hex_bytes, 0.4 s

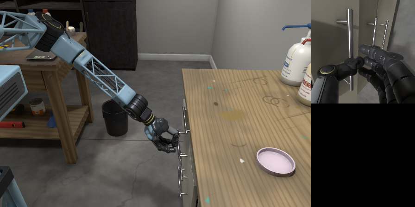R 86 801 874, 61 80 -2, -80 61 2, 0, tips 0 -9 170, 30 -1 175, 0 9 177, -30 -1 175. Camera 1443, 0 54 84, 100 -1 0

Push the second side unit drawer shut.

7FF7EB80F8008007FFFFF80076783880084681D80085681980084681D
